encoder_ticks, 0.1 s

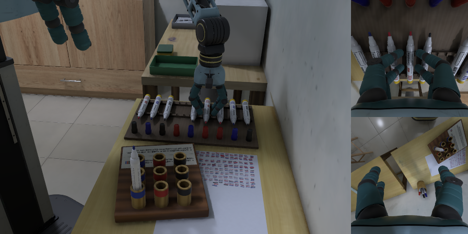R joints 92 37 -66 78 86 -115 -49, 536 -220 1138, 0 0 -100, 0 100 0, 112, tips 19 -66 131, 19 66 131, -19 66 131, -19 -66 131. L joints 86 59 -122 90 88 -55 59, 458 344 791, 0 0 -100, -90 -44 0, 23, tips 18 20 131, 19 -19 131, -19 -19 131, -19 19 131. Torso joints 724. Base. Camera 822 -383 1241, -47 72 -51, 84 55 0
3095,2465,1298,2934,3026,739,1486,112,19,-66,131,19,66,131,-19,66,131,-19,-66,131,3030,2715,664,3077,3044,1421,2719,23,18,20,131,19,-19,131,-19,-19,131,-19,19,131,724,0,0,2048

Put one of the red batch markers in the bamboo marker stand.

3095,2466,1299,2935,3027,738,1487,112,19,-66,131,19,66,131,-19,66,131,-19,-66,131,3013,2707,663,3066,3037,1438,2720,22,18,19,131,19,-19,131,-19,-20,131,-19,19,131,724,0,0,2048
